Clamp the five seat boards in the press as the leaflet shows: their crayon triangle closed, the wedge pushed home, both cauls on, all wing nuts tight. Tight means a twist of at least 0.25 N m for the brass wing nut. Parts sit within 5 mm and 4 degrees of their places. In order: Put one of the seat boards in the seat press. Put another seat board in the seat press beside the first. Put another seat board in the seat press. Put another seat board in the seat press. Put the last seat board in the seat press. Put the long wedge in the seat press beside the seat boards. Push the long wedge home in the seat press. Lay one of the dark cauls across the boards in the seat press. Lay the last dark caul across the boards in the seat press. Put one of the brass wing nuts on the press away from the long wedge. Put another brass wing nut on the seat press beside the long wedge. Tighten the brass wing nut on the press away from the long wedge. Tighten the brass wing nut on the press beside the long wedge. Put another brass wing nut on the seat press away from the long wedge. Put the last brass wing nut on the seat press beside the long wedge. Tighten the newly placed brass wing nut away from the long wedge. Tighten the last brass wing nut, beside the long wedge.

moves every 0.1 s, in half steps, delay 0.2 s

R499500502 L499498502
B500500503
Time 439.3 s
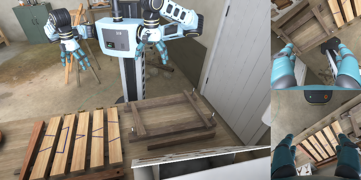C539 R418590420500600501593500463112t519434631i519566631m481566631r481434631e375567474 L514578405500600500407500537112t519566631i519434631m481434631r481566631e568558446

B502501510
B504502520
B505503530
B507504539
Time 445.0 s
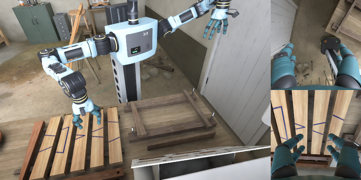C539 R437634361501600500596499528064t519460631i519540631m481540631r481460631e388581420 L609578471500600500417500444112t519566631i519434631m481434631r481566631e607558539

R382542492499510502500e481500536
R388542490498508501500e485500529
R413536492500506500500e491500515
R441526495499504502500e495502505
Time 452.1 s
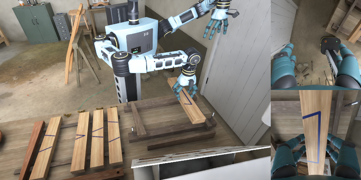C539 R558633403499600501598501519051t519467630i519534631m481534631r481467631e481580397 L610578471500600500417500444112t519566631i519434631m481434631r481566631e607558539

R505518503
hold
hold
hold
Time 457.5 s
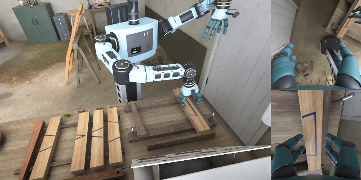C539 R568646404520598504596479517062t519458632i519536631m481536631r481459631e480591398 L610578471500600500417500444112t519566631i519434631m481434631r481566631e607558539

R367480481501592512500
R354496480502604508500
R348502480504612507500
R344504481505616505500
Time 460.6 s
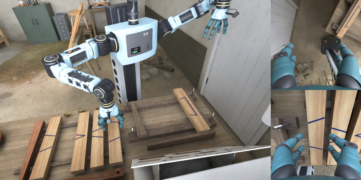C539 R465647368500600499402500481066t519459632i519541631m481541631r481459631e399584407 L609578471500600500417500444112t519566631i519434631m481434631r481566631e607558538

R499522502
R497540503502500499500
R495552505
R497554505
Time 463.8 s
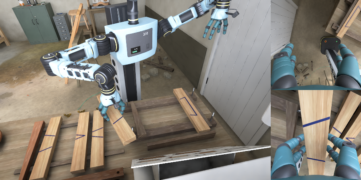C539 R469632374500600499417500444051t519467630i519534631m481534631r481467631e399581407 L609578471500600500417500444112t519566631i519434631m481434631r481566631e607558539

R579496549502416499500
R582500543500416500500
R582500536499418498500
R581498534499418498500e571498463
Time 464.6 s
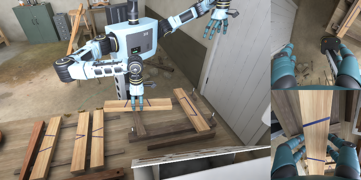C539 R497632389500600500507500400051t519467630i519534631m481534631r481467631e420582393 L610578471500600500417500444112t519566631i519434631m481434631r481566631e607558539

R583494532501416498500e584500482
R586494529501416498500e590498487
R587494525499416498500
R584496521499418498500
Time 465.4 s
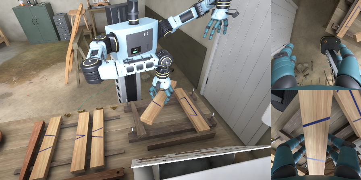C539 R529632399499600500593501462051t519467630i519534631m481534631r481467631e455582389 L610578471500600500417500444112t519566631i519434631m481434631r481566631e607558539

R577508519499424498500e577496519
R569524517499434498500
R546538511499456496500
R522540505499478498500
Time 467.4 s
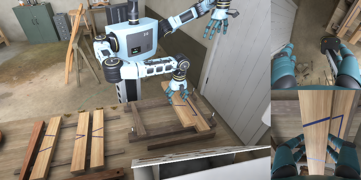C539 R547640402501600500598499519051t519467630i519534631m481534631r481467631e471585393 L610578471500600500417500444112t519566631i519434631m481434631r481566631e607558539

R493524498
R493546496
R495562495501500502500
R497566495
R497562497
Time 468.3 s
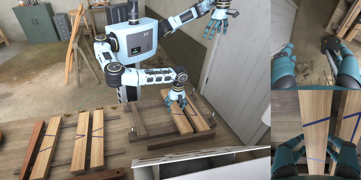C539 R546655400499600500598501519051t519467630i519534631m481534631r481467631e471592394 L610578471500600500417500444112t519566631i519434631m481434631r481566631e607558539

hold
hold
R498502501499500498500t500520495i500466489m500466489r500533489
R498500499501500498500t500507499i500488498m500488498r500512498
R498500499501500498500t500499500i500501500m500501500r500499500
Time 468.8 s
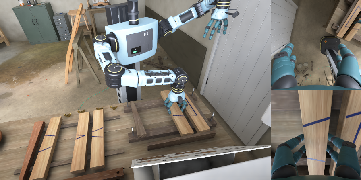C539 R546657400500600500598500519051t519467630i519534631m481534631r481467631e471593394 L610578471500600500417500444112t519566631i519434631m481434631r481566631e607558539

R498500501501500498500t500497500i500503500m500503500r500497500
R498498501501500496500t500496500i500504500m500504500r500496500
R496498501502500491500
R494494500504500482500
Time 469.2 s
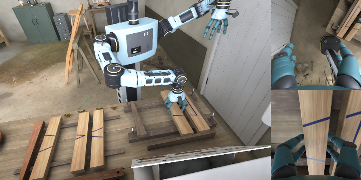C539 R546657400501600500598499519056t519465630i519536631m481536631r481465631e471593394 L610578471500600500417500444112t519566631i519434631m481434631r481566631e607558539

R494490500504500476500i500501500m500501500e453500486
R496488499505500472500r500499500e446498485
R500488500507498471500e454504489
R511490501505498480500
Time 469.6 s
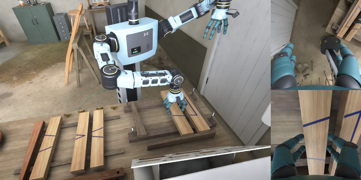C539 R546656400510599502598490519061t519462630i519539631m481539631r481462631e465593392 L610578471500600500417500444112t519566631i519434631m481434631r481566631e607558539

R522492505
R531494506t500500501
R533496508
R531496508
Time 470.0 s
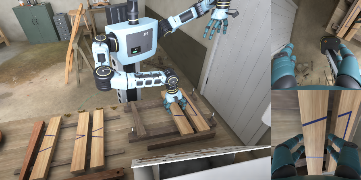C539 R548655400523597505595477519062t519461630i519539631m481539631r481460631e460594391 L609578471500600500417500444112t519566631i519434631m481434631r481566631e607558539

R527496507
R518496506
Rt500502500r500502500
Rt500502500i500498500m500498500
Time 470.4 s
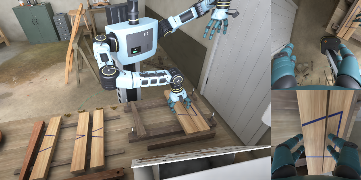C539 R554654401523597505595477519063t519460631i519539631m481539631r481460631e466594392 L610578471500600500417500444112t519566631i519434631m481434631r481566631e607558539

Rt500506500i500492500m500492500r500510500
Rt500511499i500484499m500484499r500517499
R499496502t500510499i500487498m500487498r500516499
R494486500t500503500i500501500m500501500r500504500
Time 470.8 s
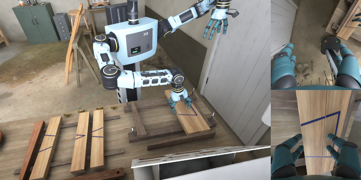C539 R555654401523597505595477519063t519458631i519537631m481537631r481458631e467594393 L609578471500600500417500444112t519566631i519434631m481434631r481566631e607558539

R487474499500502500500t500496501i500512501m500512501r500496500
R477462492499508511500t500493500i500515501m500515501r500493500
R460460482498520523500t500494500i500512500m500512500r500494500
R429476459498538523500t500498500i500508500m500508500r500497500
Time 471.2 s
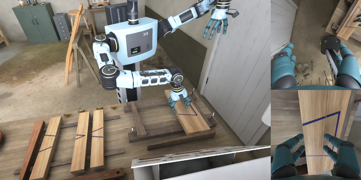C539 R554652401523597505595477519054t519461631i519531631m481531631r481461631e466593392 L610578471500600500417500444112t519566631i519434631m481434631r481566631e607558539

R401494439500556516500e433486482
R381506424500570508500t500501500e400492481
R372506422501574504500e387492486
R368502423501576504500
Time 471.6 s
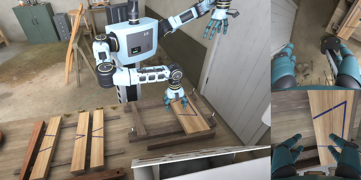C539 R544648395512599501599488499071t519456632i519543631m481543631r481456631e461590390 L610578471500600500417500444112t519566631i519434631m481434631r481566631e607558539

R367496425503576503500
R366494422503576505500
R363494418503576505500
R361496419503576505500
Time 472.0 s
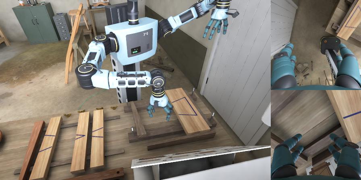C539 R521648382510599496589489455071t519456631i519544631m481544631r481456631e440589389 L610578471500600500417500444112t519566631i519434631m481434631r481566631e607558539

R358496426503576503500e405488531
R358496434503576503500e414484533
R358496438503576503500e419484538
R358498448503578503500
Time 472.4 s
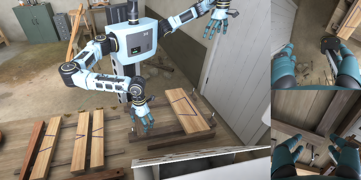C539 R497647368506600495559492420071t519456631i519544631m481544631r481456631e421587393 L610578471500600500417500444112t519566631i519434631m481434631r481566631e607558539

R358500455502578501500
R354504464502578501500
R349504469502576501500
R347502478502576501500
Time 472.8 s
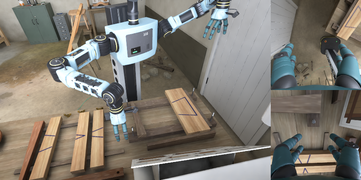C539 R472647358503600495516495401071t519456631i519544631m481544631r481456631e407585401 L609578471500600500417500444112t519566631i519434631m481434631r481566631e607558539

R348500486502576501500
R348502497502576501500
R350504502504574501500
R349504507504574499500
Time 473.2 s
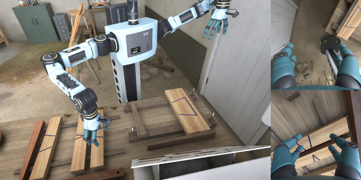C539 R446648353501600496469497405071t519456631i519544631m481544631r481456631e395583411 L609578471500600500417500444112t519566631i519434631m481434631r481566631e607558539

R351500506502574499500
R348496505502574499500e471492547
R347494501502574499500e479498539
R352494502502570499500e486500526
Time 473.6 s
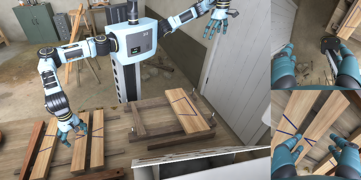C539 R419648353501600498429499429071t519456631i519544631m481544631r481456631e387580422 L609578471500600500417500444112t519566631i519434631m481434631r481566631e607558538

R364494501502564499500e491500521
R395494501500548500500
R428496500501534502500
R461498502499518502500
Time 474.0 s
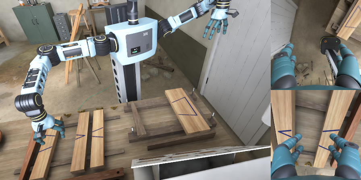C539 R393648353501600499406501466071t519456631i519544631m481544631r481456631e384579428 L609578471500600500417500444112t519566631i519434631m481434631r481566631e607558538

hold
hold
hold
hold
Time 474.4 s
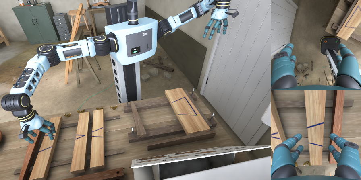C539 R383647353501600499402501481071t519456631i519544631m481544631r481456631e384579429 L609578471500600500417500444112t519566631i519434631m481434631r481566631e607558538

hold
R502498501
R504498501
hold
hold
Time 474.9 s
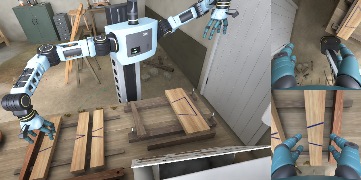C539 R383647353501600499402500481071t519456631i519544631m481544631r481456631e384579429 L609578471500600500417500444112t519566631i519434631m481434631r481566631e607558538

hold
R501508502
R501522502502500499500
R501540502
R499552502
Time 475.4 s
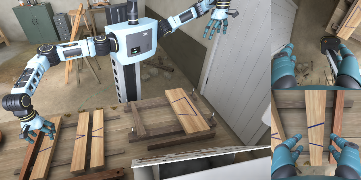C539 R384648353501600499402500481071t519456631i519544631m481544631r481456631e384579428 L609578471500600500417500444112t519566631i519434631m481434631r481566631e607558538

R501550502
R499542504
R501534504
R502526501
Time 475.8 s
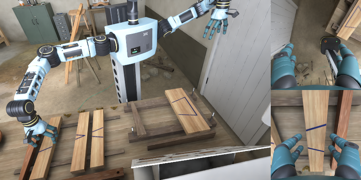C539 R384656353501600500402501481071t519456631i519544631m481544631r481456631e385580426 L609578471500600500417500444112t519566631i519434631m481434631r481566631e607558538

R502516501
hold
hold
hold
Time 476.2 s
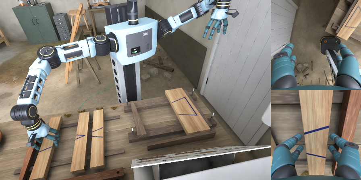C539 R384662353501600500402501481071t519456631i519544631m481544631r481456631e386581425 L609578471500600500417500444112t519566631i519434631m481434631r481566631e607558538

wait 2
Rt500511500i500488500m500488500r500512500
hold
Rt500511500i500488500m500488500r500512500
Rt500502500i500497500m500497500r500503500
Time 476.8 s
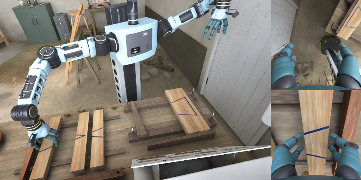C539 R384662353501600500402501481068t519458631i519542631m481542631r481457631e385581425 L609578471500600500417500444112t519566631i519434631m481434631r481566631e607558538

Rt500512497i500480496m500480496r500519496
Rt500524493i500463488m500463488r500536488
Rt500530490i500455481m500455481r500544482
hold
Rt500528491
hold
R499490502
R499478502
R499452502
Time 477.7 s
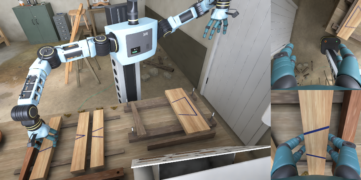C539 R384662353501600500402501481051t519467631i519534631m481534631r481467631e386581425 L609578471500600500417500444112t519566631i519434631m481434631r481566631e607558538

R501420504
R507388504500496500500
R518362504500490500500
R549374506500472500500
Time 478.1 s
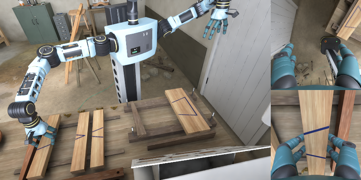C539 R384655353501600500402501481051t519467631i519534631m481534631r481467631e384580427 L609578471500600500417500444112t519566631i519434631m481434631r481566631e607558538

R590412511500448500500e498502501
R623452519502428499500
R641476525502418499500
R644488528502414499500
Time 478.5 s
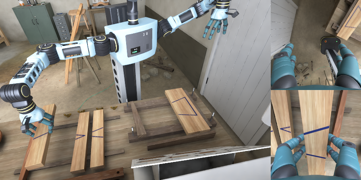C539 R391635354501600499406500466051t519467630i519534631m481534631r481467631e383578430 L609578471500600500417500444112t519566631i519434631m481434631r481566631e607558538

R644494528502414499500
R644496530501414498500
R647496532501414498500
R648496536501414498500
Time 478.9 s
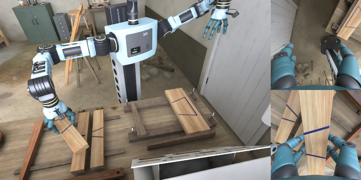C539 R416632358500600500434500424051t519467630i519534631m481534631r481467631e384579427 L609578471500600500417500444112t519566631i519434631m481434631r481566631e607558538

R648496536501414498500
R646496538501416498500
R646498538501416498500
R646498542499414498500
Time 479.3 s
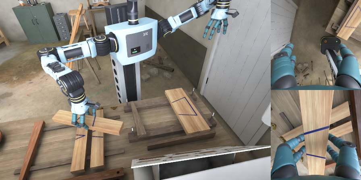C539 R441632363500600501481501402051t519467630i519534631m481534631r481467631e389580418 L609578471500600500417500444112t519566631i519434631m481434631r481566631e607558538

R643498547499414498500e572512427
R640496554499414498500e581508431
R638494559501416498500e588508435
R634494562502416499500e598508439
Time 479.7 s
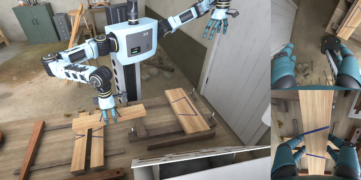C539 R466632370499600501533501406051t519467630i519534631m481534631r481467631e400583406 L609578471500600500417500444112t519566631i519434631m481434631r481566631e607558539

R635494564499416498500e609508444
R635496566499416498500e617504451
R635498566499416498500e624506459
R637496565501416498500e634504469
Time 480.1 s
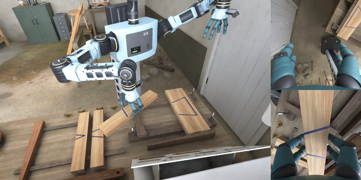C539 R490632380499600501576502435051t519467630i519534631m481534631r481467631e417584395 L609578471500600500417500444112t519566631i519434631m481434631r481566631e607558539

R639494565501414498500e638500480
R632502562499420498500
R618520556499428498500
R588536545499446498500
